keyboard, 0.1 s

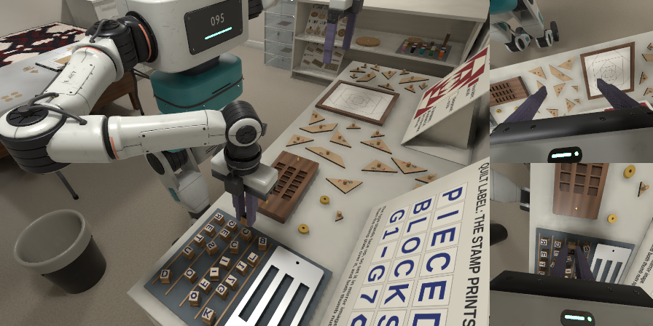R -18 521 388, -1 100 0, 83 0 -55, 18. L 286 349 904, 0 100 0, 63 0 77, 128. Base. Camera 1387, -3 67 74, 100 4 0

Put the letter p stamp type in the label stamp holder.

R> d15 w14 x7
